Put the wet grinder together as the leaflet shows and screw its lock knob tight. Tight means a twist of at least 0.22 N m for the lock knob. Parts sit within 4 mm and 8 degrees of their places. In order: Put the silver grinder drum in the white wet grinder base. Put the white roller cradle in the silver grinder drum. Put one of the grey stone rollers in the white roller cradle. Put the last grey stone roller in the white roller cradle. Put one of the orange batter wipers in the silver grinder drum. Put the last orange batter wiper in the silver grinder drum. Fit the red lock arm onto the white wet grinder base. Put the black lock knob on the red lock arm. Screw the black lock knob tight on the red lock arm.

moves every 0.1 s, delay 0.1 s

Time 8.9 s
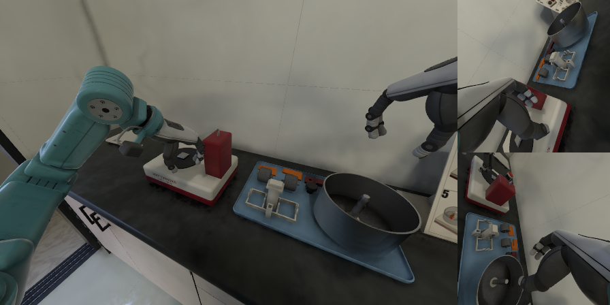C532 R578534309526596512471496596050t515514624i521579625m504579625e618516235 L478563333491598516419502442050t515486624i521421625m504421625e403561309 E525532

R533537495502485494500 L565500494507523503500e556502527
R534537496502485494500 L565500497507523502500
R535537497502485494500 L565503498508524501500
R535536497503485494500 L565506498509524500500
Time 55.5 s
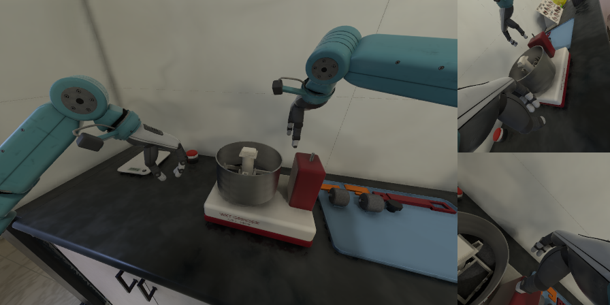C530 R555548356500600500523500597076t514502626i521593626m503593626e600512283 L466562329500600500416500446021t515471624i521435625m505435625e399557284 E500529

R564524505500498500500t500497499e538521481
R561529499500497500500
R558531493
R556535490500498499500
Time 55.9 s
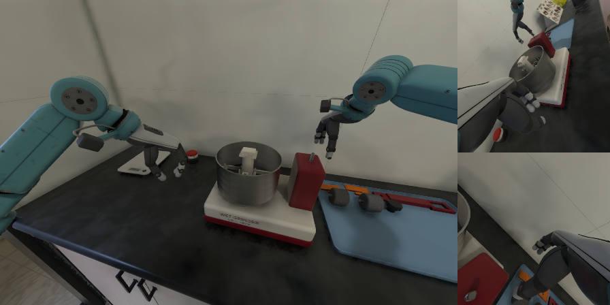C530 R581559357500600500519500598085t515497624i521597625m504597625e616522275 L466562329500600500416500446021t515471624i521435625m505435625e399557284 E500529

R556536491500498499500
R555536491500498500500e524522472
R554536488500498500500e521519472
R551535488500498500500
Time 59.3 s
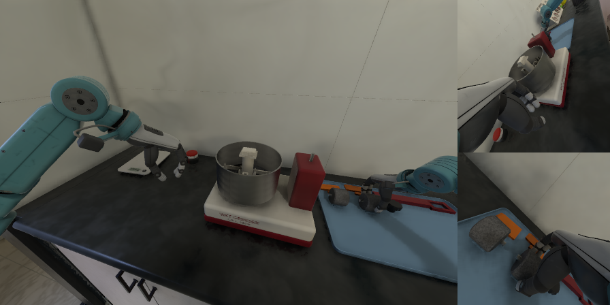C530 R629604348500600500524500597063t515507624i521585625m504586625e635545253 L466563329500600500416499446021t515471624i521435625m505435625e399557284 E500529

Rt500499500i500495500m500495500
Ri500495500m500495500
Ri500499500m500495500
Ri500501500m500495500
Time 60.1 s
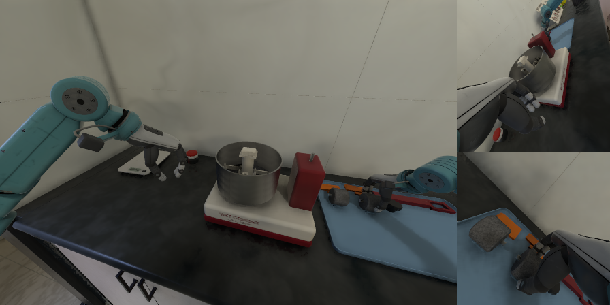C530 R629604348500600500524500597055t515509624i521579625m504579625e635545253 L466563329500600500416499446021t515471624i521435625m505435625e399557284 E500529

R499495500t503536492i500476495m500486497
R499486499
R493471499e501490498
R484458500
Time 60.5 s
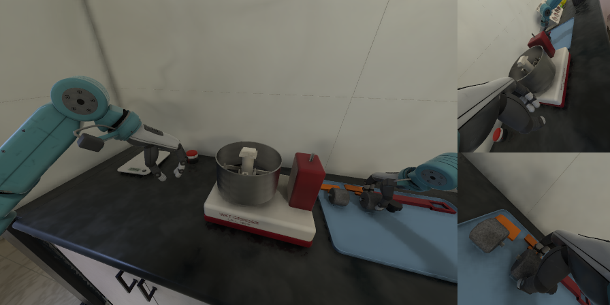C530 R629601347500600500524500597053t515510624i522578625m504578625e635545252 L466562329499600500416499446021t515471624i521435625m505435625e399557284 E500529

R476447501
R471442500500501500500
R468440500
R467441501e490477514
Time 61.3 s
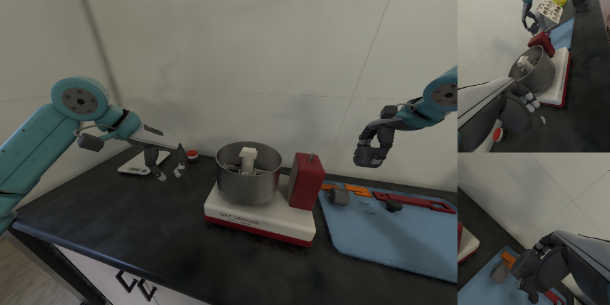C530 R604554347500600500525500597053t515510624i522578625m504578625e630529260 L466563329499600500416499446021t515471624i521435625m505435625e399558284 E500529

R450460502e475473521
R445469504e472474522
R442480502e470478522
R439490501e469482521
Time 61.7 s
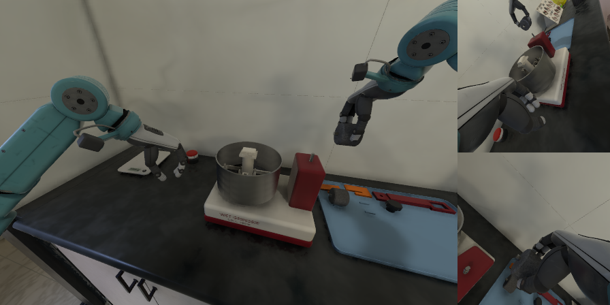C530 R582539348500600500526500597053t515510624i522578625m504578625e619517268 L466563329499600500416499446021t515471624i521435625m505435625e399557284 E500529

R438497500e468485521
R437501498e467487520
R440507497e467490519
R446513498e469494517
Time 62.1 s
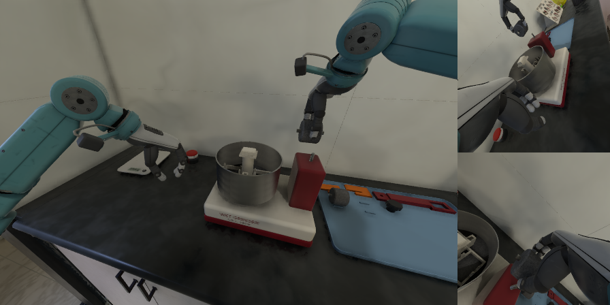C530 R555538347501600500526500597053t515510624i522578625m504578625e605510277 L466562329499600500416499446021t515471624i521435625m505435625e399557284 E500529

R454515499500501501500e472497515
R463513500e476499512
R474508500
R484505501
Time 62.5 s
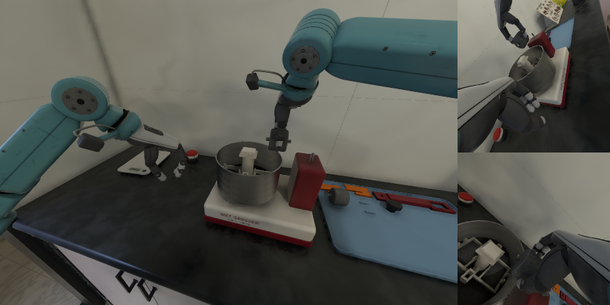C530 R537544347500600500527500596053t515510624i522578625m504578625e593508284 L466562329499600500416499446021t515471624i521435625m505435625e399557284 E500529

R492502502
R497500501
hold
hold
R501511501500499500500
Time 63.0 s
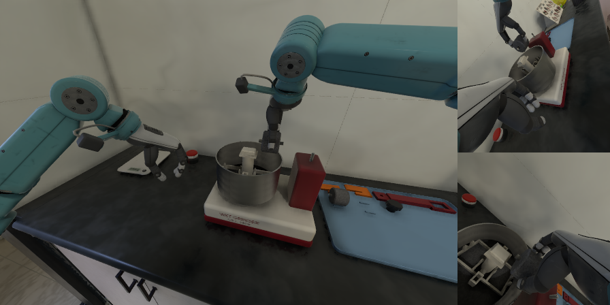C530 R534546347500600500527500596053t515510624i522578625m504578625e589509285 L466562329499600500416499446021t515471624i521435625m505435625e399557284 E500529

R502524503
R503530503
R502528501
R499523500
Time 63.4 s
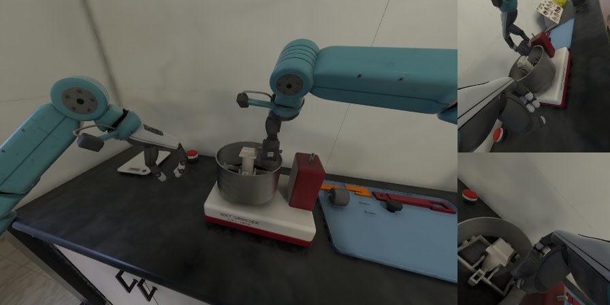C530 R534554348500600500526500597053t515510624i522578625m504578625e591512287 L466562329500600500416499446021t515471624i521435625m505435625e399557284 E500529

R496520501e499505503
R495519502
R495519502
R497519501
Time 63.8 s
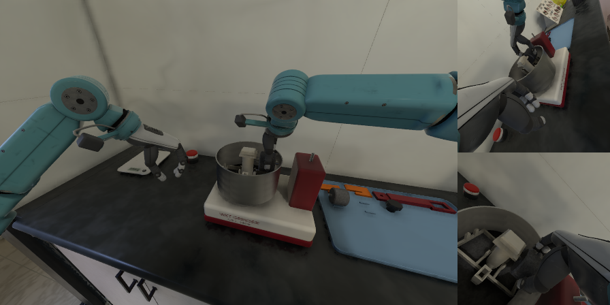C530 R533564349500600500526500597053t515510624i522578625m504578625e591516289 L466562329500600500416499446021t515471624i521435625m505435625e399557284 E500529

R499519500
R501518500
R501516501
R500512501500499500500
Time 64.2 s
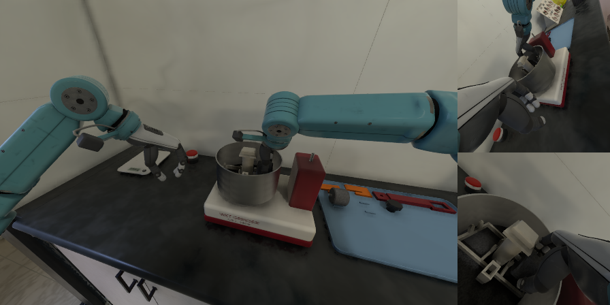C530 R532572349500600500526500597053t515510624i522578625m504578625e591520290 L466562329500600500416499446021t515471624i521435625m505435625e399557284 E500529

R499507501
hold
hold
R500500500
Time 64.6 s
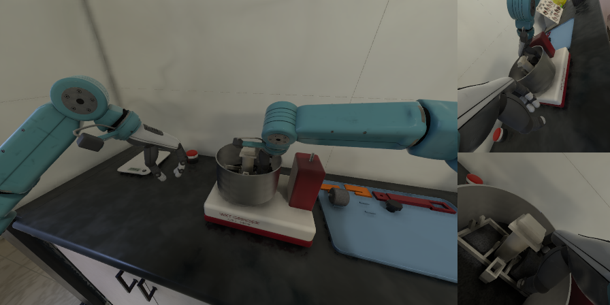C530 R532576349500600500525500597054t514510624i521578625m504578625e591522291 L466562329500600500416499446021t515471624i521435625m505435625e399557284 E500529

hold
R500501500t502528496i498483497m501490498
Rt500509499i499494499m500497499
R500500500t500499500i500501500m500501500
Rt500499500i501501500
R500499499t500499500i501502500m500502500
R499499499t500499500i500502500m500502500
R499497499t500496500i500506500m500506500
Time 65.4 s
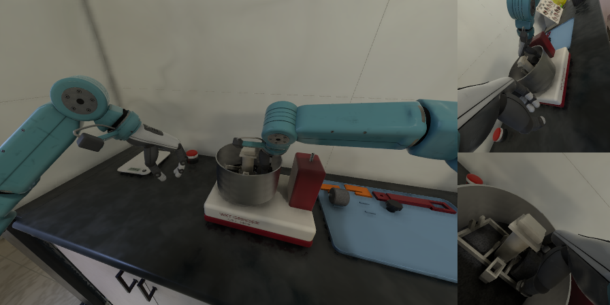C530 R532576349500600500525500597059t514507624i522580625m504580625e591522291 L466562329500600500416499446021t515471624i521435625m505435625e399557284 E500529

R499487500t501495500i499509500m500509500
R500476500t501497500i499507500m500507500e498487495
R499466499t501500500e497482493
R500459499
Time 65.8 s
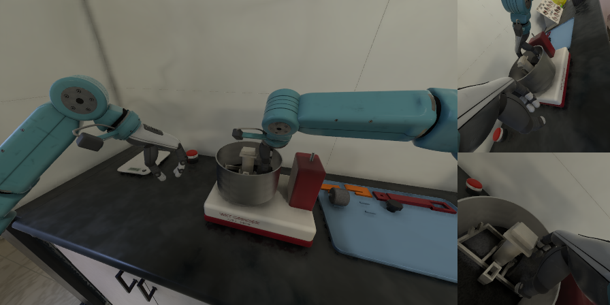C530 R532568349500600500525500597071t515503624i521589625m504588625e591519290 L466562329500600500416499446021t515471624i521435625m505435625e399557284 E500529

R505455499
R515457500t500501500
R535466503
R554475505e532497481
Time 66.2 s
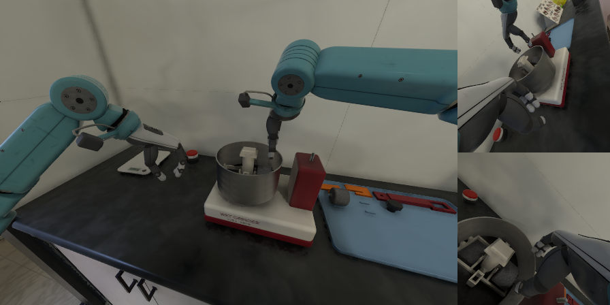C530 R536550349500600500525500597070t515504624i521589625m504589625e591512287 L466562329500600500416500446021t515471624i521435625m505435625e400557284 E500529

R564482505e537501478
R564487503e536505479
R560505503500501499500e535514481
R555526504e534522483
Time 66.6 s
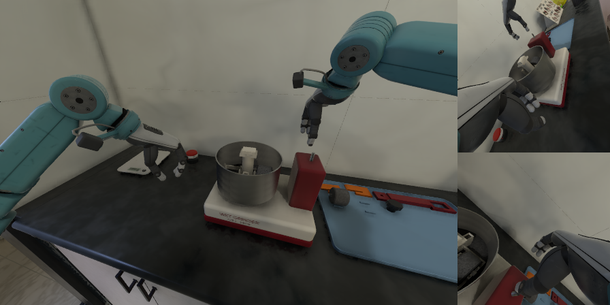C530 R563544351500600500525500597070t515504624i521589625m504589625e606513278 L466562329500600500416500446021t515471624i521435625m505435625e399557284 E500529

R549545505e532528485
R545552504e529529484
R542553501e526529483
R539552500500501500500e522527484
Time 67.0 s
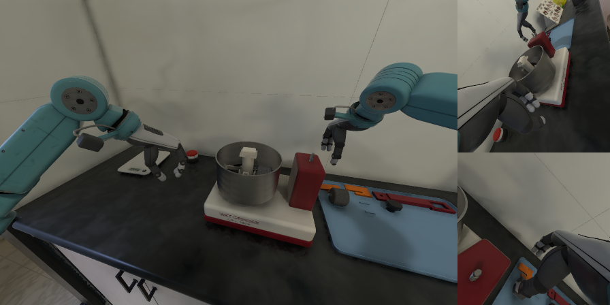C530 R583562353500600500526500597070t515504624i521589625m504589625e620523272 L466562329500600500416499446021t515471624i521435625m505435625e399557284 E500529

R536547500e518523485
R534542500e514520487
R528535501e510515489
R522527502
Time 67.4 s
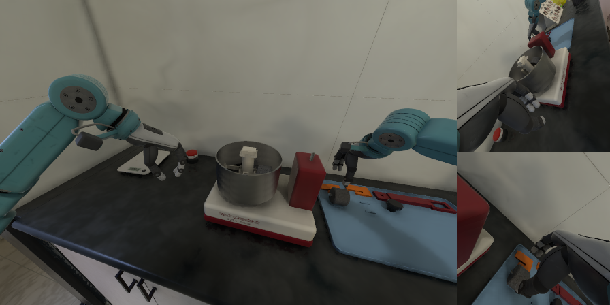C530 R599581353500600500526500596070t515504624i521589625m504589625e627533265 L466562329500600500416499446021t515471624i521435625m505435625e399557284 E500529

R515517501
R510511500
hold
hold
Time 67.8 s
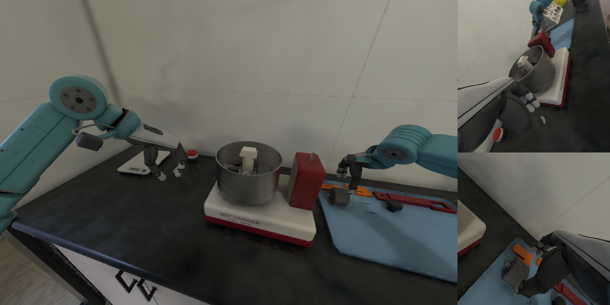C530 R604589353500600500526500596070t515504624i521589625m504589625e629537263 L466562329500600500416499446021t515471624i521435625m505435625e399557284 E500529

R500500500
hold
R500503500t500498500i500502500m500503500
R500514500t500492500i500508500m500508500
R500525500i500508500m500508500
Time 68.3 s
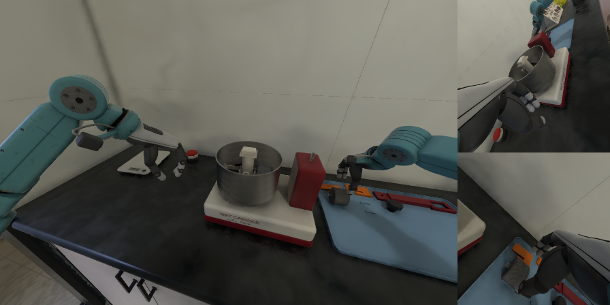C530 R605590353500600500527500596072t515503624i521590625m504590625e630537263 L466562329500600500416499446021t515471624i521435625m505435625e399557284 E500529

R500527500
R500522500
R500516501
R500512501
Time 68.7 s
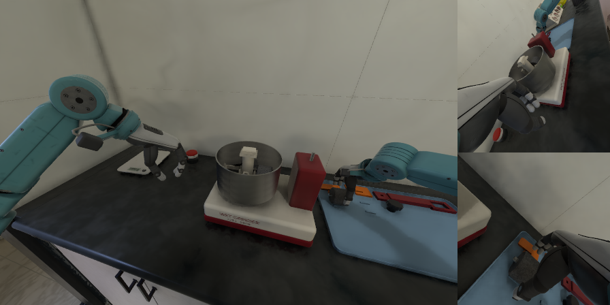C530 R605600353500600500527500596086t515496624i521597625m504597625e630541264 L466562329500600500416499446021t515471624i521435625m505435625e399557284 E500529

R501509501
R500506501
R500503500
hold
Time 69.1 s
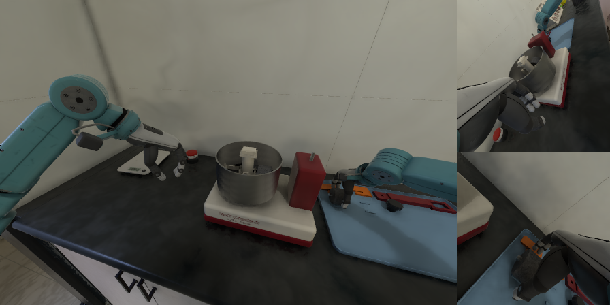C530 R605604354500600500527500596086t515496624i521597625m504597625e629542265 L466562329500600500416499446021t515471624i521435625m505435625e399557284 E500529

R500500500
hold
Rt500503500i500497500m500497500
Rt500506500i500495500m500495500
Ri500495500
Rt500505500i500495500m500495500
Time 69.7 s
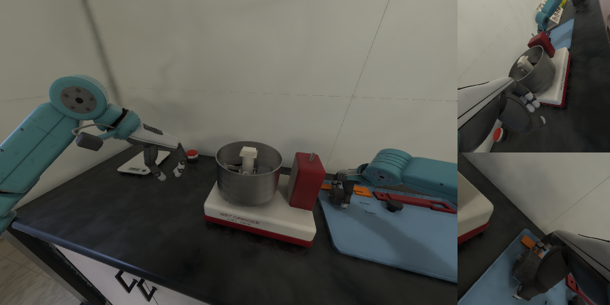C530 R605604354500600500527500596081t515499624i521594625m504595625e629542265 L466562329500600500416499446021t515471624i521435625m505435625e399557284 E500529

Rt500505500i500495500m500495500
Rt500505500i500495500m500495500
Rt500505500i500495500m500495500
Rt500505500i500495500m500495500
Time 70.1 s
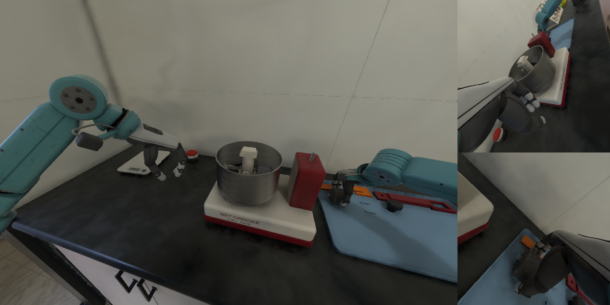C530 R605604354500600500527500596068t515505624i521588625m504589625e629542265 L466562329500600500416499446021t515471624i521435625m505435625e399557284 E500529

Rt500505500i500495500m500495500
Rt500505500i500495500m500495500
Rt499500500i500495500m500495500
Rt500499500i500499500m500495500
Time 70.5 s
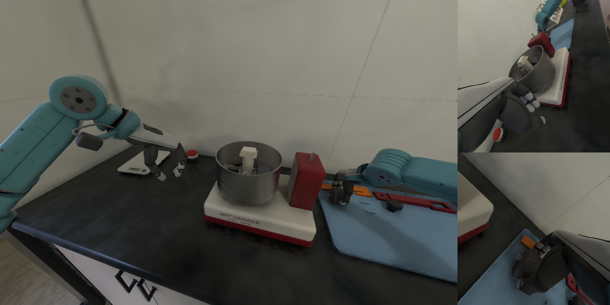C530 R605604354500600500527500596058t515510624i521582625m504583625e629542265 L466562329500600500416499446021t515471624i521435625m505435625e399557284 E500529

Rt500507500i500496500m500498500
Rt501522498i500489499m500495499
Rt502534494i500481497m500491498
Rt503535492i499478496m500489497
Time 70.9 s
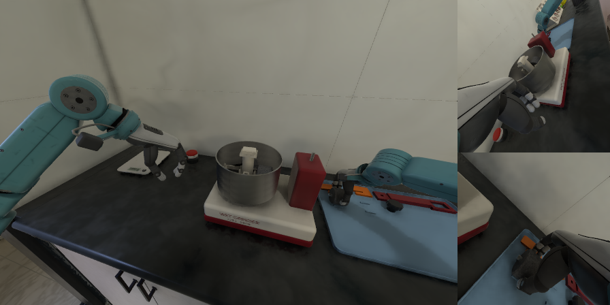C530 R605604354500600500527500596055t515511625i521581625m504581626e629542265 L466562329500600500416499446021t515471624i521435625m505435625e399557284 E500529

Rt503536491i499476495m500487496
hold
Rm500487497
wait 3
R500499500 L498500500
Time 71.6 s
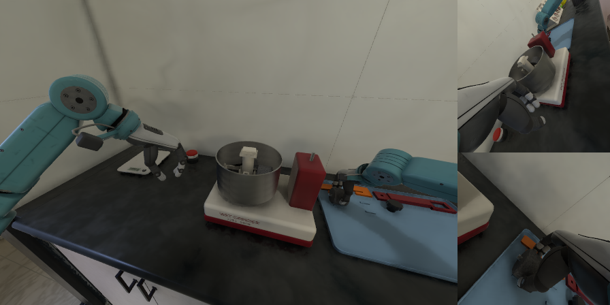C530 R605604354500600500526500596053t516513624i521580625m504581625e629542265 L466562329500600500416499446021t515471624i521435625m505435625e399557284 E500529

R500491499 L487499500500499500500
R499479498e501491496 L474498501500497500500
R493462499e500485497 L461498501500495500500
R487448500e497482501 L455498501500495500500
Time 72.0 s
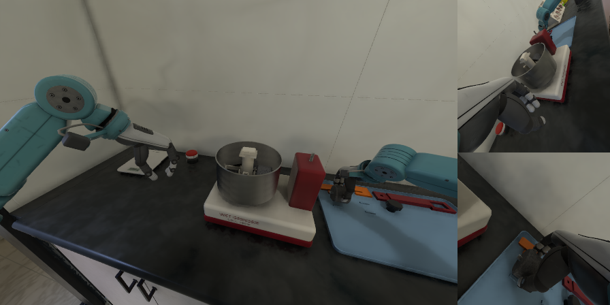C530 R604599353500600500527500596053t516513625i521581625m504581625e629542264 L458562329500600500418500443021t515471624i521435625m505435625e396558282 E500529

R484442501500500500500e495481503 L459501502500495500500
R483437502e491477505 L468500501500496500500
R484435500e489474507 L479501499
R484435501 L487501500500499500500
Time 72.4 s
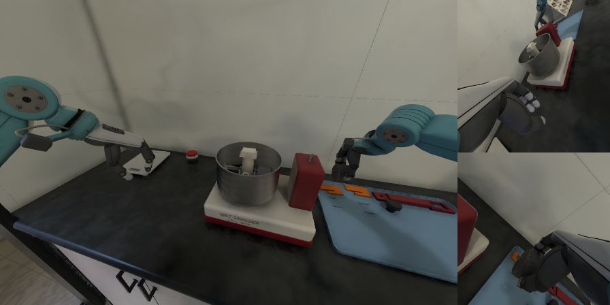C530 R598574354500600501527499596053t516513625i521581625m504581625e627533266 L443562330500600500421500438021t515471624i521435625m505435625e388557274 E500529

R479437502 L494500500500499500500
R471440502500499500500
R459449502t501535491e473471516
R449460503e467472519
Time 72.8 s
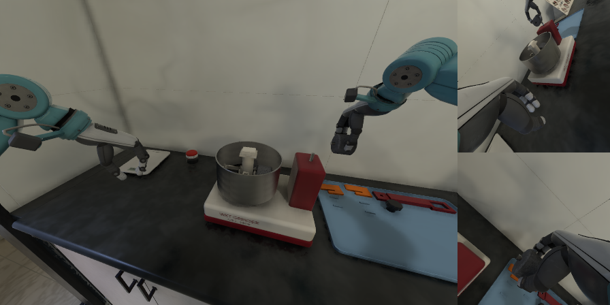C530 R587548354500600500526500597053t516513625i521581625m504581625e620522270 L440562329500600500422500437021t515471624i521435625m505435625e386557272 E500529

R440474503e464477520
R435485502e462482521
R433492502e460485520
R433496502500499500500e457488520
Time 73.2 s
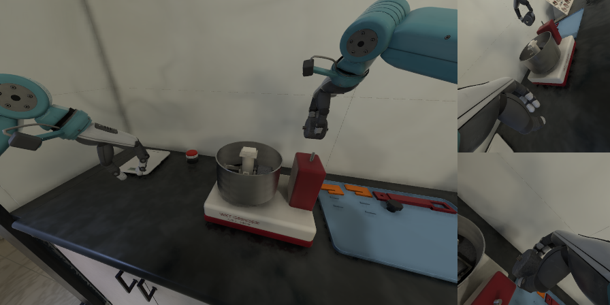C530 R561538355500600500526500597053t515513624i521580625m504581625e605512278 L440562329500600500422500437021t515471624i521435625m505435625e386557272 E500529

R433498503e453490518
R432498502e449491516
R432499501e446494513
R433500501e444498510
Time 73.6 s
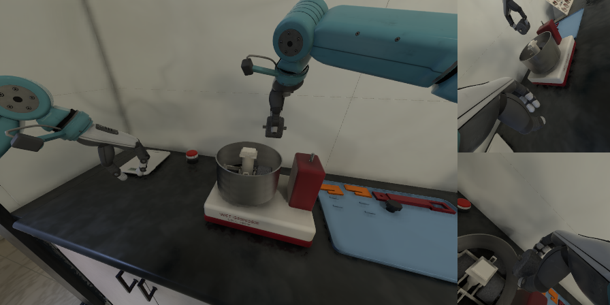C530 R533538356500600500525500597053t515513624i521580625m504581625e585508286 L440562329500600500422500437021t515471624i521435625m505435625e386558271 E500529

R438501502e444501506
R446501502e449503502
R461508501e465506501
R476516500501499501500
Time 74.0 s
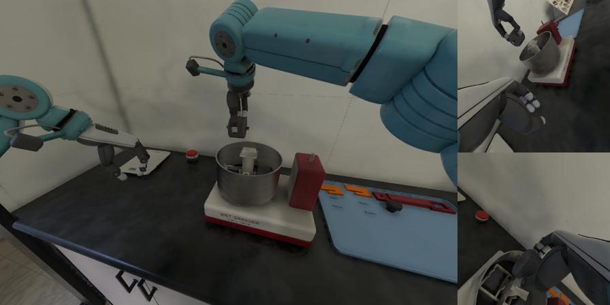C530 R508539356500600500525500597053t515512624i521580625m504581625e561507289 L440562329500600500422500437021t515471624i521435625m505435625e387557272 E500529

R490516500
R498512500
R501505499500500500500
hold
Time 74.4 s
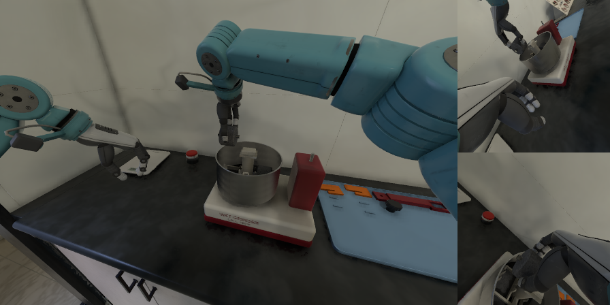C530 R503545356500600500524500597053t515513624i521580625m504581625e557510291 L440562329500600500422500437021t515471624i521435625m505435625e386557271 E500529

L500500500
hold
R500501500
R500512499
R501524498
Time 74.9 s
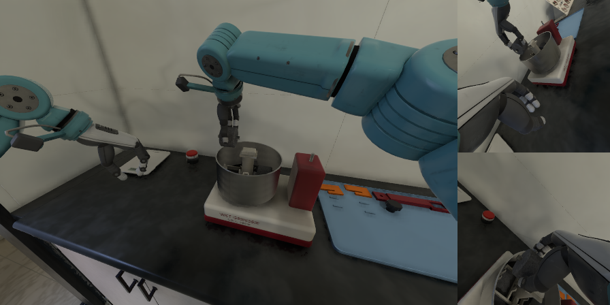C530 R503546356500600500524500597053t515513624i521580625m504581625e557511291 L440562329500600500422500437021t515471624i521435625m505435625e386557272 E500529

R502528499
R503525499
R503522499e507506503
R503519499e506504502
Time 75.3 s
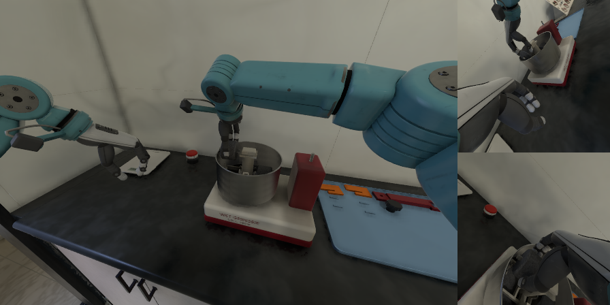C530 R504558356500600500524500597053t515512624i521580625m504581625e561515293 L440562329500600500422500437021t515471624i521435625m505435625e386557272 E500529

R504516498
R505515498
R504516498
R502517499
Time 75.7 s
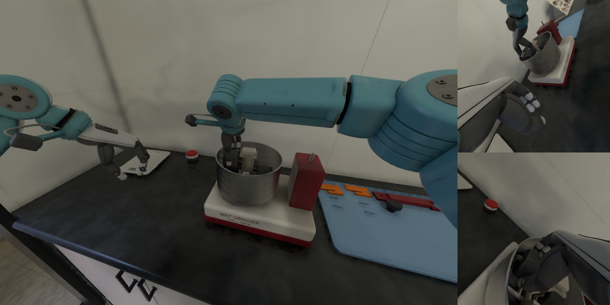C530 R506565355500600500524500597053t515513624i521580625m504581625e564517294 L440562329500600500422500437021t515471624i521435625m505435625e386557272 E500529

R501517500
R500516500
R500513501500501500500
R500511501500503500500t503535491
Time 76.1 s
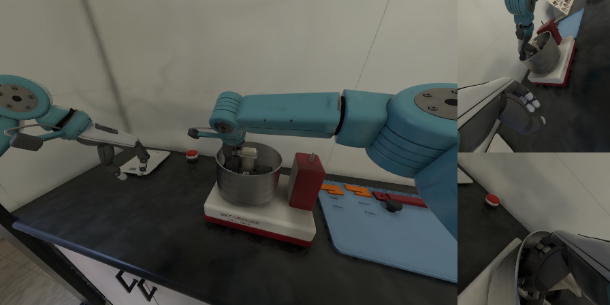C530 R506573355500600500524500597053t515513624i521580625m504581625e565520296 L440562329500600500422500437021t515471624i521435625m505435625e386557272 E500529

R500507501500503500500
R500504501500503500500
hold
hold
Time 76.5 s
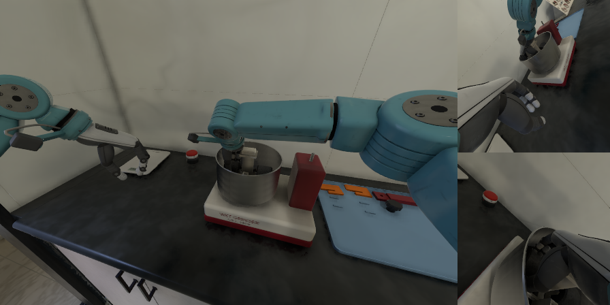C530 R506576356500600500528500596053t515512624i521580625m504581625e564522297 L440562329500600500422500437021t515471624i521435625m505435625e386557272 E500529

hold
Rt502518498i500488499m500493499
Rt500500501i500500501m500499500
Rt500499500i500501500m500501500
R500500500t500499500i500502500m500502500
R500500500t500499500i500502500m500502500
R500497500t500498500i500503500m500503500
R500489499t500492499i500508500m500508500e499492497 L501500499
R499478499t500494500i500506500m500506500e497487495 L502500499
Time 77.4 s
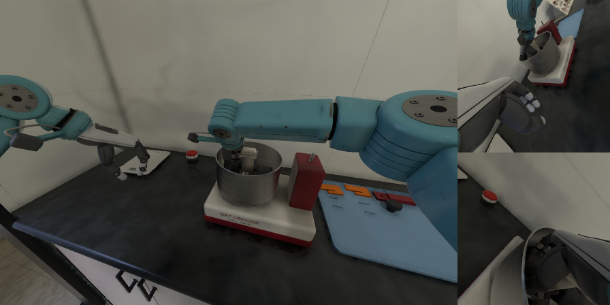C530 R506575356500600500529500596060t515509625i521584626m504584625e564522296 L440562329500600500422500437021t515471624i521435625m505435625e387557272 E500529

R499464499t500497500i500503500m500503500e496483493
R499456500 L501500500
R505452499
R516458496t501501500
